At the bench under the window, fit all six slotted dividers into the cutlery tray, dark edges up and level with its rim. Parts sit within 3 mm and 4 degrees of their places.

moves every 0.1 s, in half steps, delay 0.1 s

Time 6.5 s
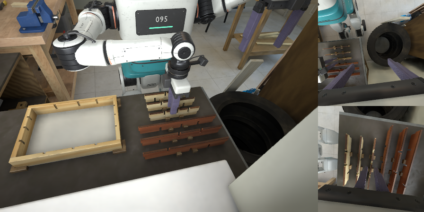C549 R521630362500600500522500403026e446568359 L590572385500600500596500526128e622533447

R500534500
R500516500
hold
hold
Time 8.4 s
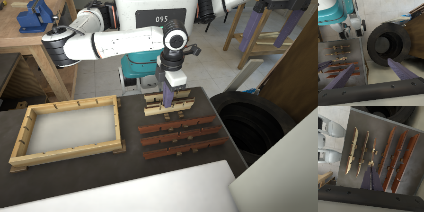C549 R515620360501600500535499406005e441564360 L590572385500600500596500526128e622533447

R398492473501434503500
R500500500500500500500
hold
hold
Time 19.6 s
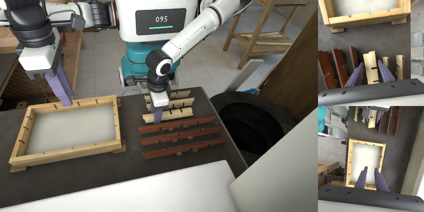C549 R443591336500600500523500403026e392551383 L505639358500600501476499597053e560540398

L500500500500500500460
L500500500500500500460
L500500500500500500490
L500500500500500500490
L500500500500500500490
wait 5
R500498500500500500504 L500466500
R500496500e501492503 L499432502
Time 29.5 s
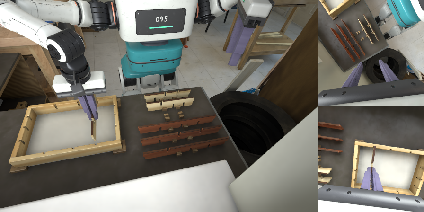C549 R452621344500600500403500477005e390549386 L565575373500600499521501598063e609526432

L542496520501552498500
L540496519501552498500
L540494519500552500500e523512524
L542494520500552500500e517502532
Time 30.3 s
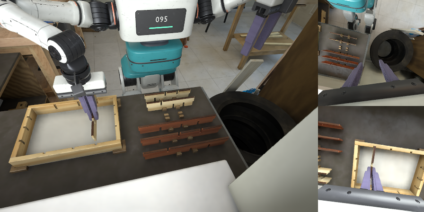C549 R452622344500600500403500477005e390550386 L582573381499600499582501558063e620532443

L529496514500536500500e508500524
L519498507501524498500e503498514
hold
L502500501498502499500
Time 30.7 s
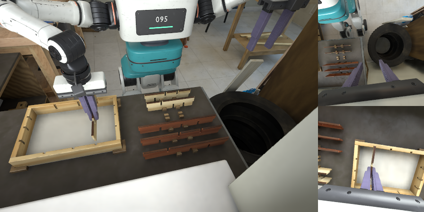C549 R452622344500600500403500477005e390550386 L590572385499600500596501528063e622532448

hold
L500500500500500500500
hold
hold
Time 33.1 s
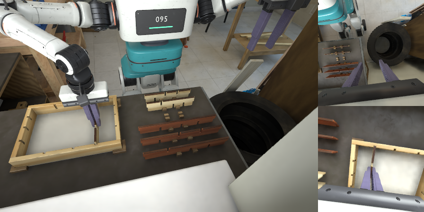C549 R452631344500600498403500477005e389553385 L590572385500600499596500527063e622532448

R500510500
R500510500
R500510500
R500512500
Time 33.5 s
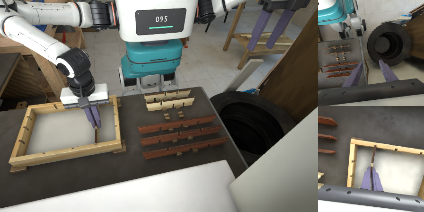C549 R452633344500600498403500477005e389554385 L590572385500600499596500527063e622532448

R500512500
R500510500e497514498
R500514500e497516498
R500502500
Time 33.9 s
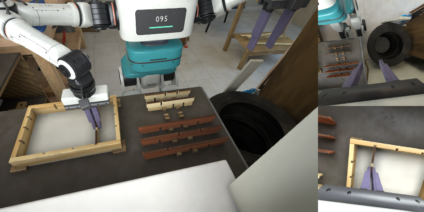C549 R452635344500600498403500477005e389555384 L590572385500600499596500527063e622532448

hold
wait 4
R500500500500500500520
hold
hold
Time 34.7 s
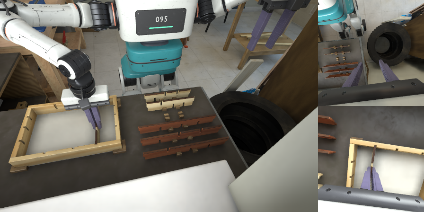C549 R452635344500600498403500477005e389556384 L590572385500600499596500527063e622532448

hold
hold
hold
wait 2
R500480500
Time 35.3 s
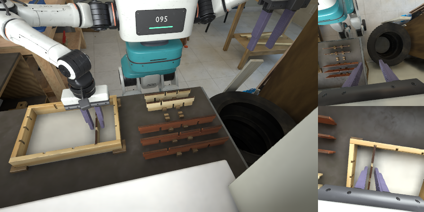C549 R452635344500600498403500477025e389556384 L590572385500600499596500527063e622532448

R502456501e501480506
R514440500500506500500
R530434498500516500500
R555444495502532501500
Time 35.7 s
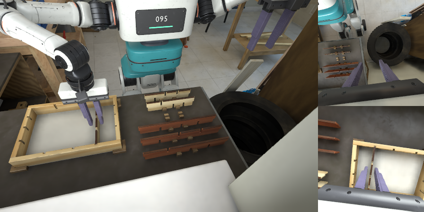C549 R452628344500600498403500478025e390552385 L590572385500600499596500527063e622532448

R583458493501546498500
R607478492501558498500e587454456
R619494493500566500500
R622500490500568500500
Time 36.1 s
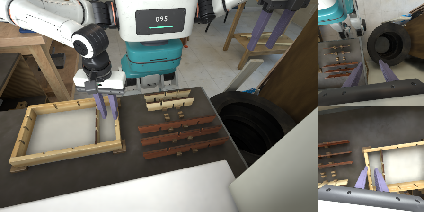C549 R467617343501600498400501505025e403543378 L590572385500600500596500527063e622532448

R625500490499568497500
R624500491499570497500
R624502491499570497500
R625504490499570497500e622494490
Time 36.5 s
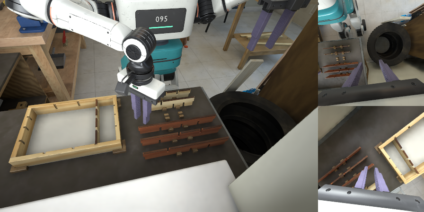C549 R497617341499600499420500559025e429538369 L590572385500600499596500527063e622532448

R622504490501568498500e623500500
R610506492501562498500
R594508491499552497500
R566508493499538497500
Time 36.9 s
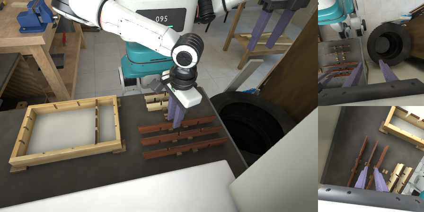C549 R520618339499600500453499588025e456538369 L590572385500600499596500527063e622532448

R541508495498524499500
R517508496
hold
R499502497
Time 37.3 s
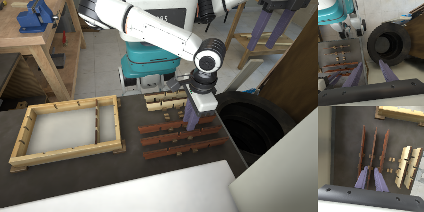C549 R533620338500600500477500597025e467542370 L590572385500600499596500527063e622532448

hold
hold
hold
R498520499
R498542499500502500500
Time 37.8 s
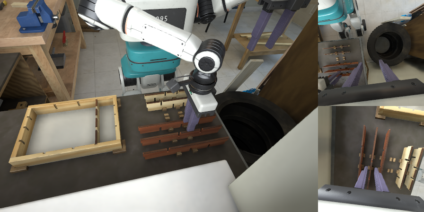C549 R533620338500600500477500597025e466542370 L590572385500600499596500527063e622532448

R500558500
R500560500
R500550500
R500534500
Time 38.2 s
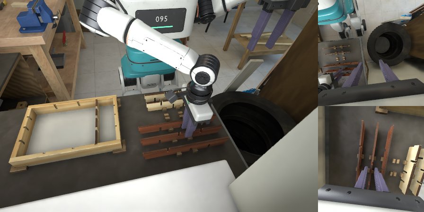C549 R533629338500600500478500597025e467546368 L590572385500600499596500527063e622532448

R501516503
hold
hold
R501500498500500500475
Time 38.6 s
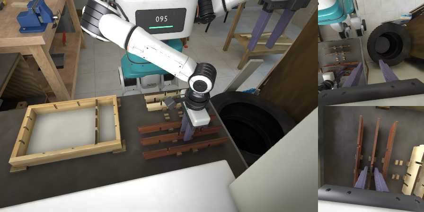C549 R533636338500600500478500597025e467548367 L590572385500600499596500527063e622532448

R500500500
hold
hold
hold
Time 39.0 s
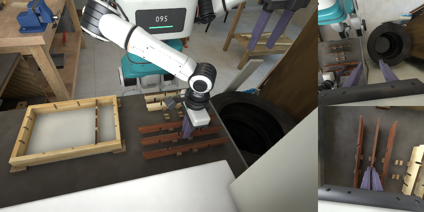C549 R533636338500600500478500597006e467548367 L590572385500600499596500527063e622532448

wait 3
R501476498
R498452499500498500500
R489434502500492500500
R476430504500482500500
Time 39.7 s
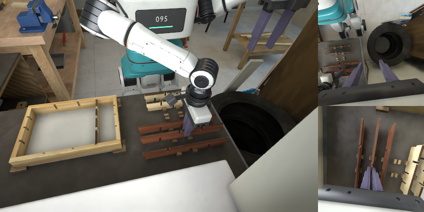C549 R533631338500600500477500597005e466546368 L590572385500600500596500527063e622532448

R454438509500462500500
R431454511502444501500
R415476515502430501500
R405492515502422501500
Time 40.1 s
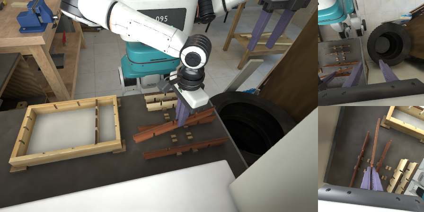C549 R524618339500600499452501588005e455539368 L590572385500600499596500527063e622532448

R401500518502418501500
R399500516502418501500
R401500518502418501500
R401500518502418501500e404510520
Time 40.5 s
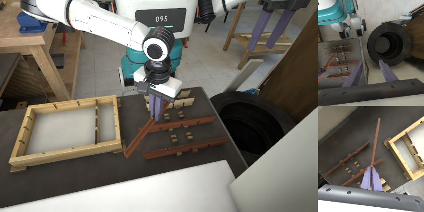C549 R502617343501600500410501544005e432539368 L590572385500600499596500527063e622532448

R399500516501418503500
R399500516499418502500
R402500516500416500500
R401500518502416501500
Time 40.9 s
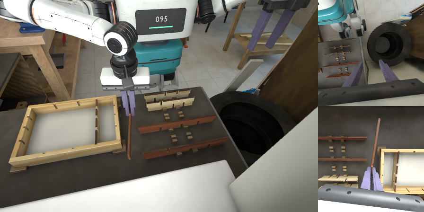C549 R483617346500600500400500491005e410543374 L590572385500600499596500527063e622532448

R401500518501418503500
R399500516501418503500
R399500516501416503500e428536556
R401500518501416503500e432538561
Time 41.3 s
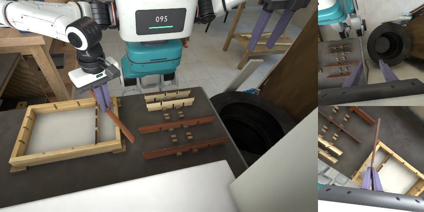C549 R459617350501600500430500428005e391552384 L590572385500600499596500527063e622532448

R402502516501418503500e439544563
R402506516502420501500e445550564
R410512514502426501500e458544559
R423516513501436503500
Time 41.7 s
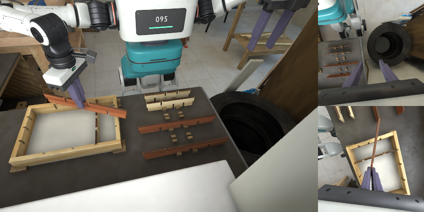C549 R437617354501600500485500401005e377562398 L590572385500600499596500527063e622532448

R445516508501454503500
R466514505501472503500
R485510502
R496508500500496500500
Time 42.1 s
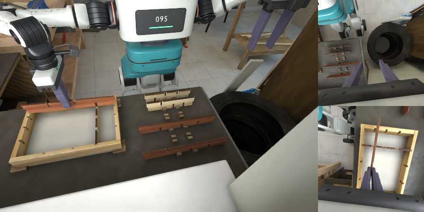C549 R425621356500600500521500402005e372569407 L590572385500600499596500527063e622532448

hold
hold
hold
hold
R500504500
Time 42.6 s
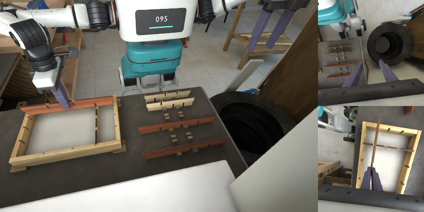C549 R424622356500600500523500403005e372569407 L590572385500600499596500527063e622532448

R501508498500498500500
R500510500
R500510500
R500510500
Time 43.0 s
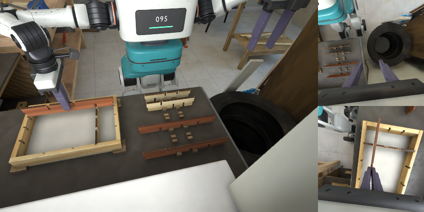C549 R424623356500600500524500403005e371569407 L590572385500600499596500527063e622532448

R500510500
R500510500
R500510500
R500510500
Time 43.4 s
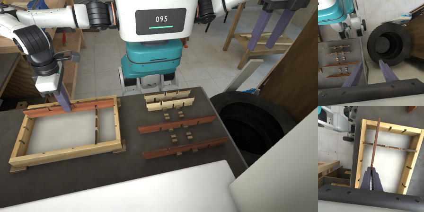C549 R424626356500600500524500403005e371570408 L590572385500600499596500527063e622532448

R500512500
R500512500
R500510500
R500510500
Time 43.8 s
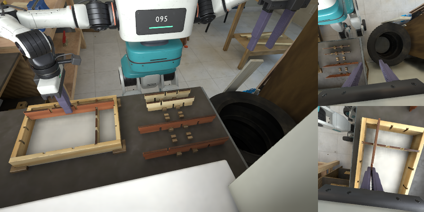C549 R424628356500600500524500403005e371570408 L590572385500600499596500527063e622532448

R500510500
R500510500
R500510500
R500510500
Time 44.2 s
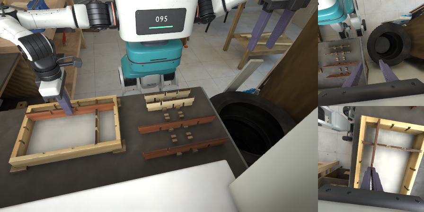C549 R424630356500600500523500403005e371571408 L590572385500600499596500527063e622532448

R500510500
R500510500
R500510500
R500512500
